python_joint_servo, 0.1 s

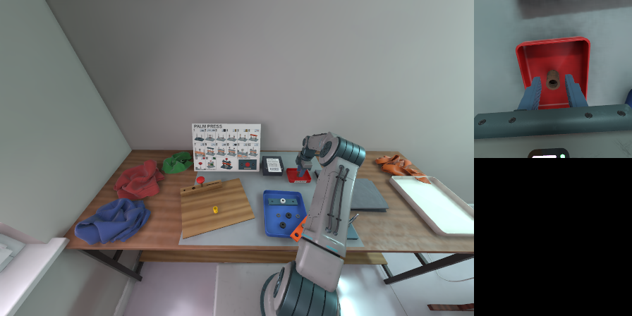R joints 30 61 17 66 -18 55 -100, 670 -234 840, 0 0 -100, -100 1 0, 36. Torso joints 536. Base. Head 0 42. Camera 8 150 1554, 74 0 -67, 0 -100 0
arm.servo_j([0.520, 1.073, 0.293, 1.155, -0.313, 0.954, -1.751])
arm.gripper.move(0.036)
torso.move(0.536)
base.move(0.000, 0.000, 0.000)
head.move(0.002, 0.734)

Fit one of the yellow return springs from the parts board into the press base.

arm.servo_j([0.526, 1.006, 0.305, 1.162, -0.300, 1.013, -1.756])
